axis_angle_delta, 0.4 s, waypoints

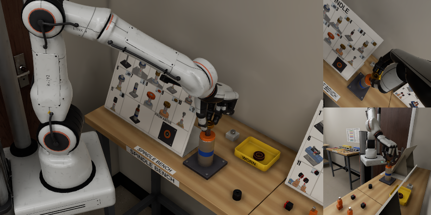R 517 -10 186, 2 3 -100, 77 63 3, 26, tips 22 42 176, 33 90 178, 9 89 178, -14 61 79, -31 59 72. Base. Camera 23 -1036 1078, 25 76 -60, 95 -31 1

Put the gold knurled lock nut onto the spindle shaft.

position: 0.0 0.1 -1.1; gripper: 1.2; thumb: 0.0 1.7 -0.5; index: -0.1 -0.7 -0.2; middle: 0.0 -0.9 -0.3; ring: 0.0 0.0 0.0; little: 0.1 0.0 0.0
base: 0.0 0.0 0.0
